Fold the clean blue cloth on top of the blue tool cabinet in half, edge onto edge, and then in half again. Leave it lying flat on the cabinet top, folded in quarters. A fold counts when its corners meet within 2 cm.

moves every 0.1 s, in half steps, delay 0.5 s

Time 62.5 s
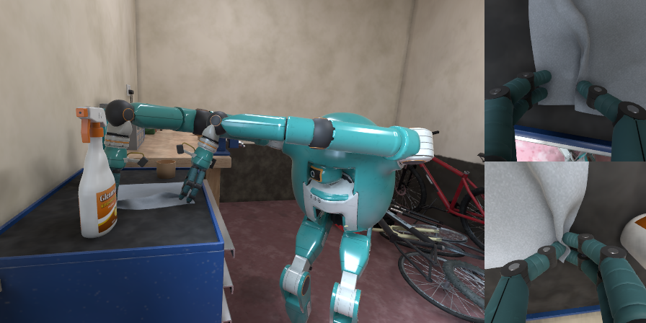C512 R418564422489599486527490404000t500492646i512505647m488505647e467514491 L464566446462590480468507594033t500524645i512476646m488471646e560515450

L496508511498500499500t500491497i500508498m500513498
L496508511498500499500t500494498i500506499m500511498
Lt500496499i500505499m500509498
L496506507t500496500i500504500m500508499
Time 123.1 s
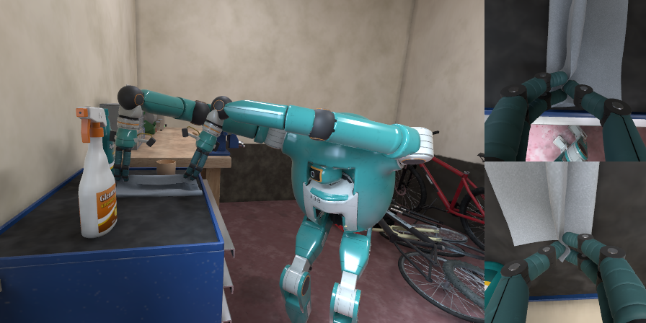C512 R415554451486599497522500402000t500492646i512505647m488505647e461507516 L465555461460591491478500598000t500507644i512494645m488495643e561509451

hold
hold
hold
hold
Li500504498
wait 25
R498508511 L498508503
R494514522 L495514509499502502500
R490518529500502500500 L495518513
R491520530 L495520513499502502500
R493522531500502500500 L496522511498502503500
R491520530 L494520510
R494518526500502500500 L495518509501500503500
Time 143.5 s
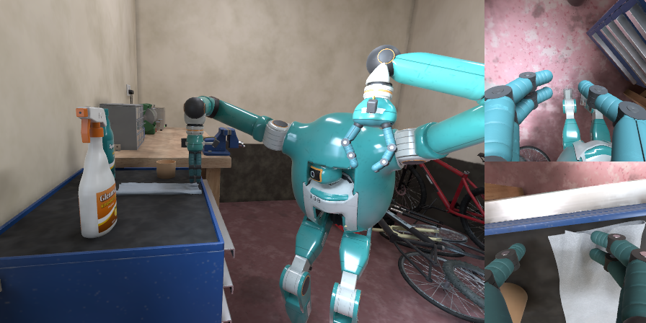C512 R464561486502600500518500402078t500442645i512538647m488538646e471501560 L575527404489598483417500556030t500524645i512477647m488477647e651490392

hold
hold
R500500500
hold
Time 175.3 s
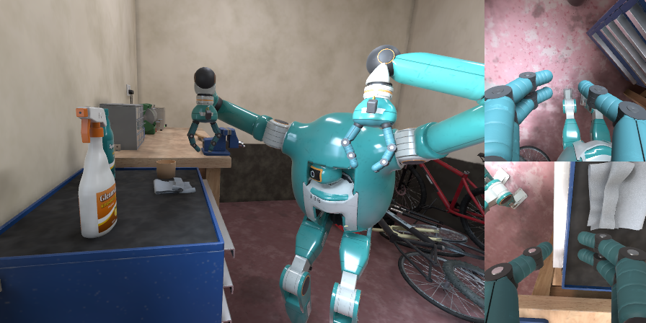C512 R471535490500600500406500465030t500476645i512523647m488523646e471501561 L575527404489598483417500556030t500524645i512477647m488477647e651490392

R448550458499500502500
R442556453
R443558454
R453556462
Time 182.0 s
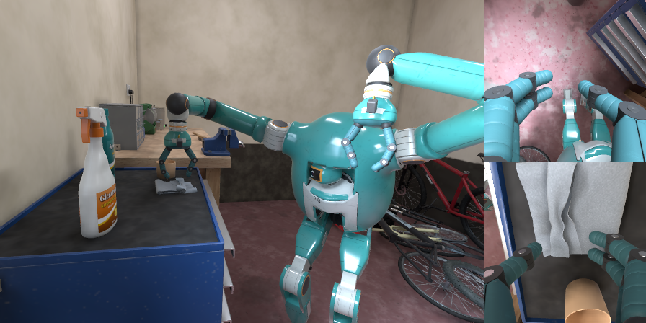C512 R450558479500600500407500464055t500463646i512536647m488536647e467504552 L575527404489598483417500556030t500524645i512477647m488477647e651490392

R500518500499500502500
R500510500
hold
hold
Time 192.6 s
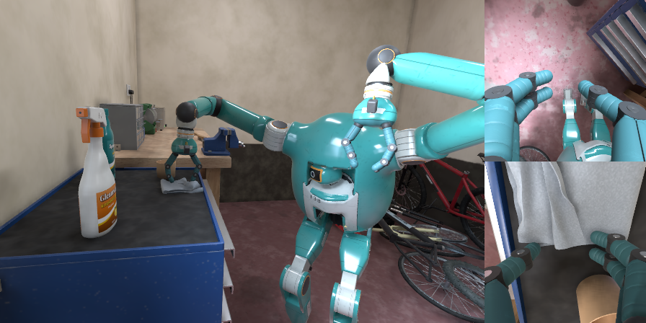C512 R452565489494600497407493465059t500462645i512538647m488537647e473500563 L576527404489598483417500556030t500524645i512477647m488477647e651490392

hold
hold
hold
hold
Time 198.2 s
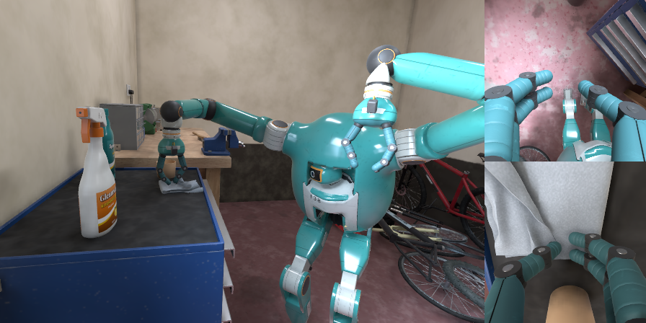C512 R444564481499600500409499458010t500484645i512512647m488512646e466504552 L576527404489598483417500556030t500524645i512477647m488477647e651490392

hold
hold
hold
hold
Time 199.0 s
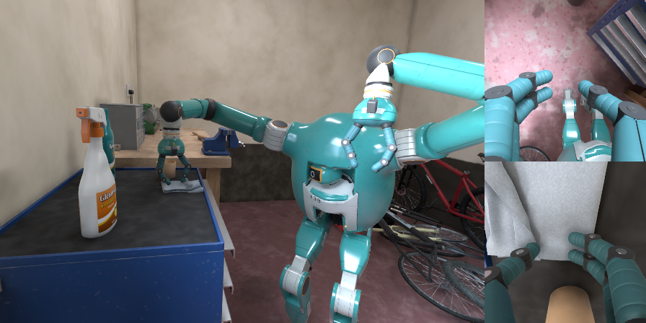C512 R444564480500600500409500458034t500460645i512512647m488511646e466504552 L576527404489598483417500556030t500524645i512477647m488477647e651490392

R490506497
R489506496
R489504496
R489504496
R490504497
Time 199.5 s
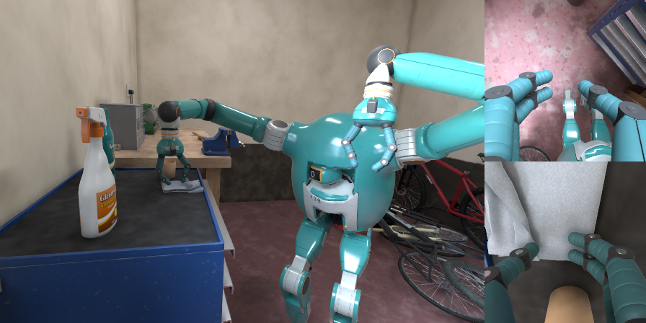C512 R444565480503600502409504459034t500459645i512510646m488509645e466505550 L576527404489598483417500556030t500524645i512477647m488477647e651490392

R495504497
hold
hold
hold
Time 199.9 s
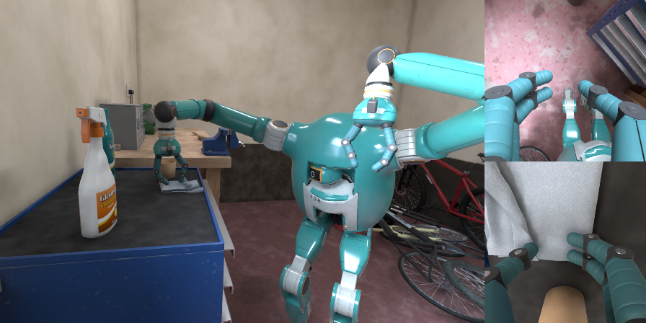C512 R442565479503600502409504459034t500458645i512510646m488509645e465506549 L576527404489598483417500556030t500524645i512477647m488477647e651490392

Rt500487500
hold
Rt500488500
Rt500491500
Rt500492500
Rt500493500
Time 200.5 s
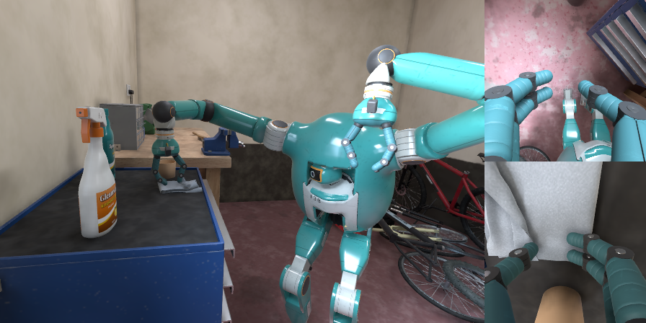C512 R441565479503600502409504459034t500458646i512510646m488509645e465506548 L576527404489598483417500556030t500524645i512477647m488477647e651490392

Rt500495500
hold
hold
Rt500496500
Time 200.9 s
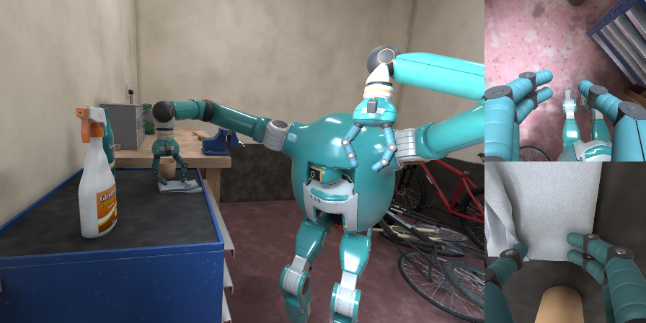C512 R441565479503600502409504459049t500443646i512510646m488509645e465506548 L576527404489598483417500556030t500524645i512477647m488477647e651490392

Rt500498501
Rt500493499
Rt500492498
Rt500491498
Rt500492498
Rt500493498
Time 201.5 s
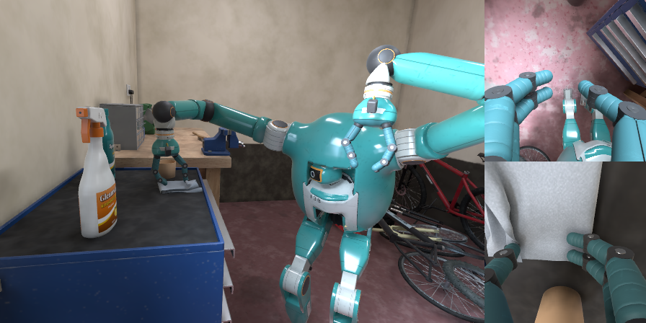C512 R441565479503600502409504459058t500434646i512510646m488509645e465506548 L576527404489598483417500556030t500524645i512477647m488477647e651490392

Rt500493497
Rt500493497
Rt500493497
Rt500494498
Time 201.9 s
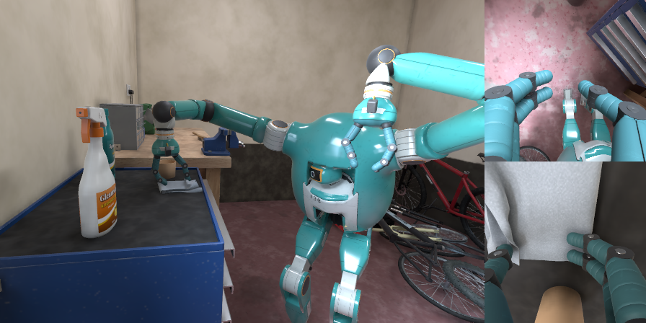C512 R441565479503600502409504459068t500424644i512510646m488509645e465506548 L576527404489598483417500556030t500524645i512477647m488477647e651490392

Rt500494497
Rt500492495
hold
R500500500
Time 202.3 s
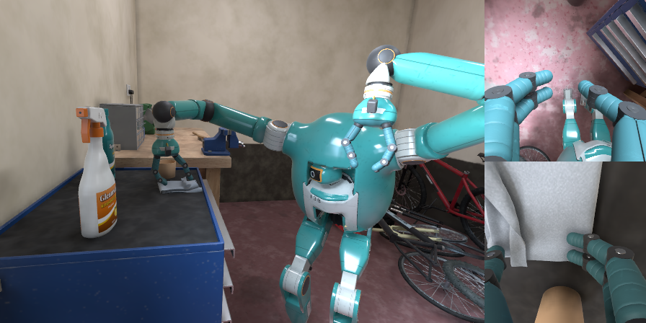C512 R441565479503600502409504459077t500415640i512510646m488509645e465506548 L576527404489598483417500556030t500524645i512477647m488477647e651490392

R500490500
R501478498
R505474491
R511476486500504500500
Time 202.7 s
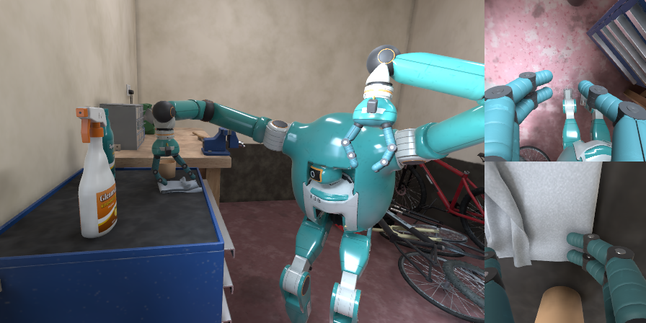C512 R441565479503600502409504459085t500407636i512510646m488509645e465506548 L576527404489598483417500556030t500524645i512477647m488477647e651490392

R513484482500506500500
R511490486
R505496491
hold
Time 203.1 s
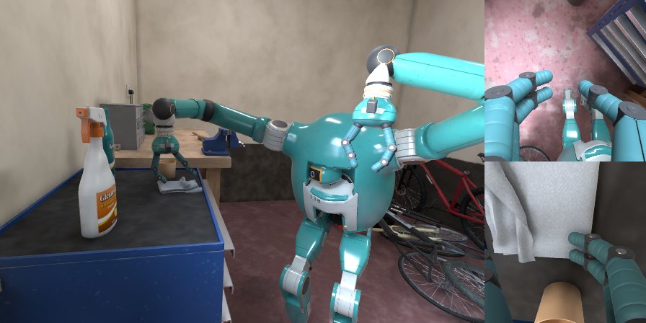C512 R442560478503600502409504459089t500405635i512512647m488512646e465505548 L576527404489598483417500556030t500524645i512477647m488477647e651490392

hold
Rt500509506
Rt500511507
Rt500510506
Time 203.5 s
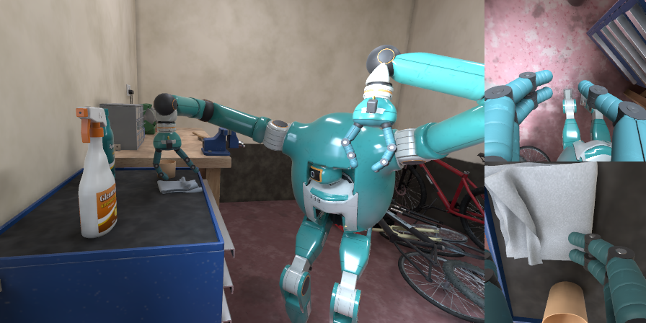C512 R444558476503600502408504461089t500405635i512512647m488512646e464506546 L575527404489598483417500556030t500524645i512477647m488477647e651490392

Rt500522510
Rt500523509
Rt500524508
Rt500521505
Rt500518502
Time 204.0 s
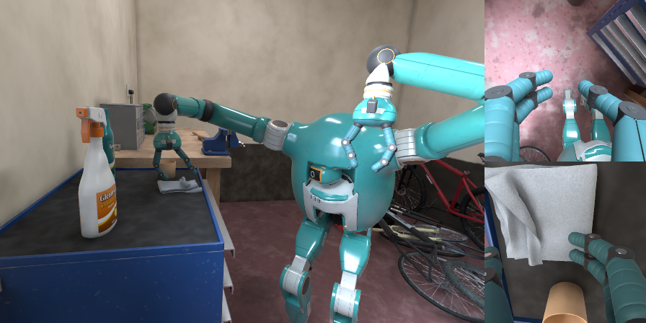C512 R444558476503600502408504461078t500417642i512512647m488512646e464506546 L575527404489598483417500556030t500524645i512477647m488477647e651490392

Rt500513501
Rt500510499
Rt500510499
Rt500509498
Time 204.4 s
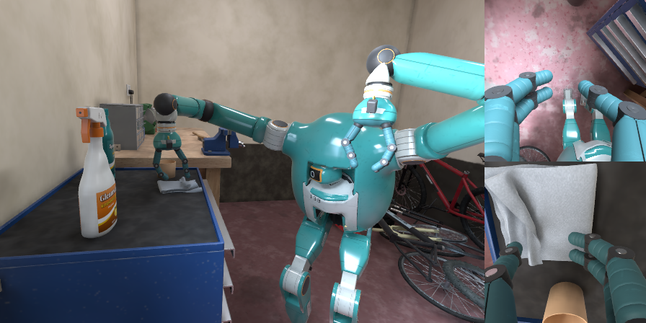C512 R444558476503600502408504461051t500443651i512512647m488512646e464506546 L575527404489598483417500556030t500524645i512477647m488477647e651490392

Rt500513498
Rt500512497
Rt500511496
Rt500509496
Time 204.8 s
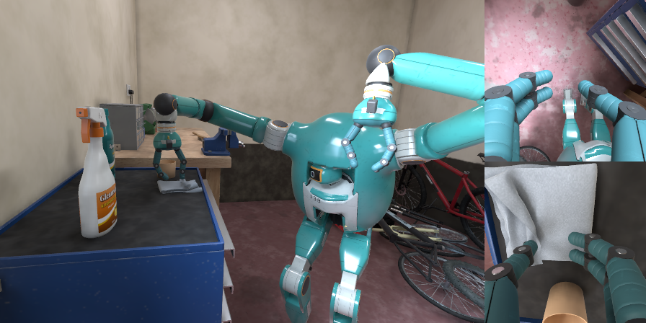C512 R444558476503600502408504461035t500459651i512512647m488512646e464506546 L575527404489598483417500556030t500524645i512477647m488477647e651490392

hold
hold
hold
hold
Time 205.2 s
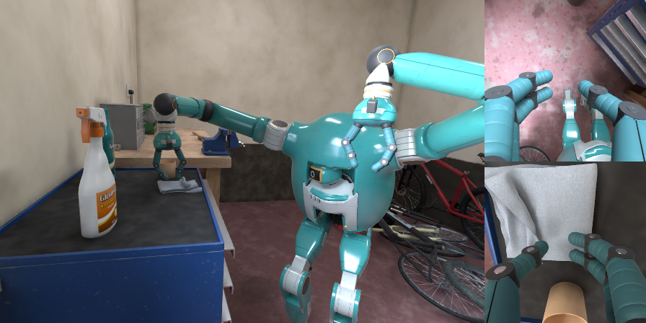C512 R444558476503600502408504461021t500474648i512512647m488512646e464506546 L575527404489598483417500556030t500524645i512477647m488477647e651490392

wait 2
R504510500
R506522501
R503524502
R502522501
R502520501
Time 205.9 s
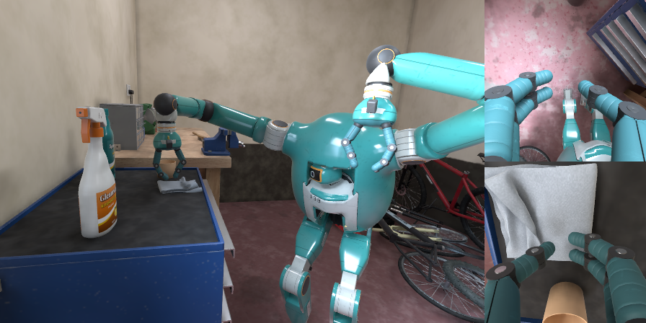C512 R444558476503600502408504461015t500479646i512512647m488512646e464506546 L575527404489598483417500556030t500524645i512477647m488477647e651490392

R502516501
R500508500
hold
R500506500
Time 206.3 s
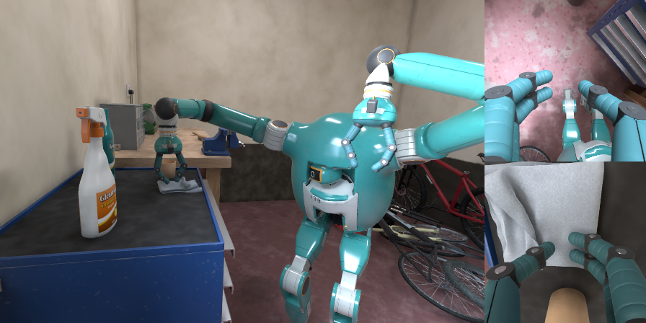C512 R444563476503600502408504461015t500479645i512512647m488512646e464506546 L575527404489598483417500556030t500524645i512477647m488477647e651490392

hold
Rt500489500
Rt500484501
Rt500484500
Rt500486500
hold
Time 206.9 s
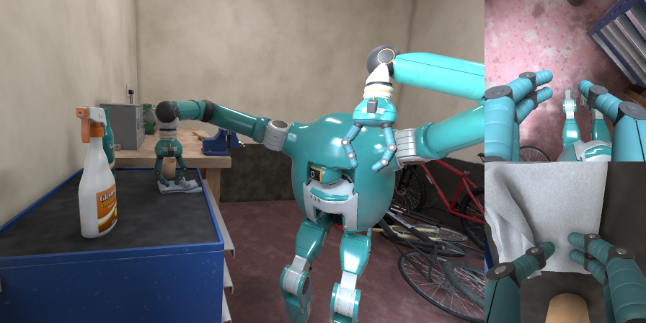C512 R444564476503600502408503461015t500479645i512511646m488511646e464506547 L576527404489598483417500556030t500524645i512477647m488477647e651490392

hold
hold
hold
hold
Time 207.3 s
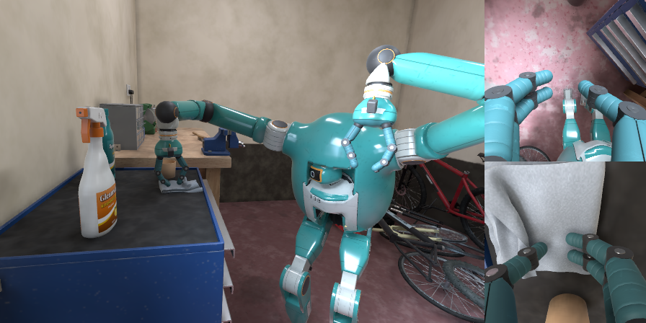C512 R444565476503600502408503461024t500467645i512508645m488509645e464506547 L576527404489598483417500556030t500524645i512477647m488477647e651490392

hold
Rt500483500
hold
Rt500484500
Rt500489500
hold
Rt500490500
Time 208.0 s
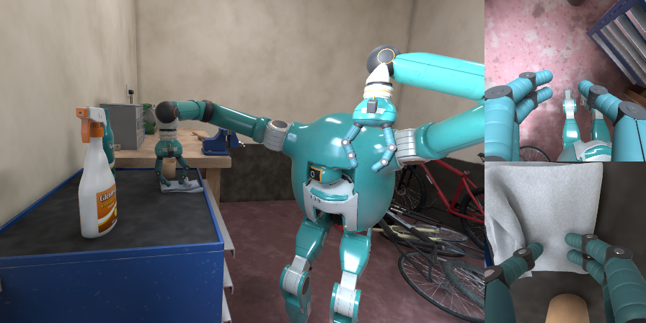C512 R445565476503600502408504461034t500457645i512508645m488509645e464506547 L576527404489598483417500556030t500524645i512477647m488477647e651490392

Rt500490500
Rt500490500
Rt500490500
Rt500490499
hold
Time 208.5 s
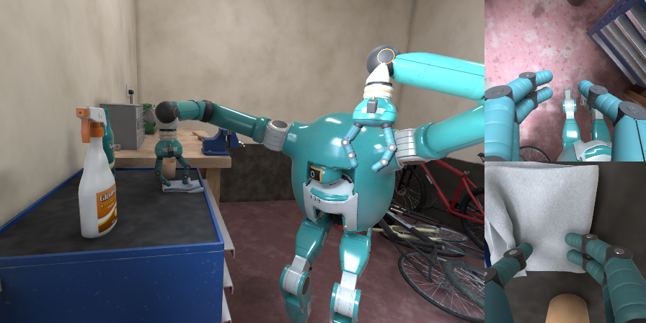C512 R444565476503600502408504461041t500449646i512507645m488509645e464506547 L576527404489598483417500556030t500524645i512477647m488477647e651490392

hold
hold
Rt500497499
R500504500
Rt500495500
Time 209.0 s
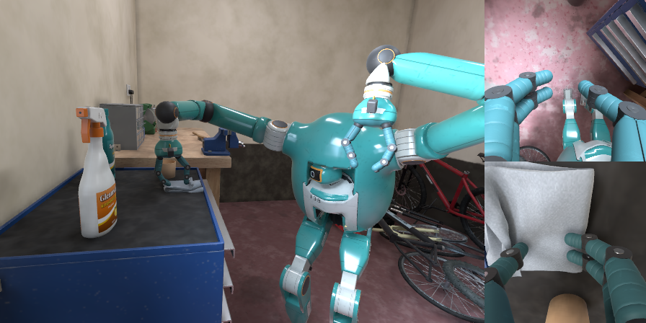C512 R444565476503600502408504461046t500445647i512507645m488509645e464506547 L576527404489598483417500556030t500524645i512477647m488477647e651490392

Rt500503503
Rt500503503
Rt500500501
Rt500496500
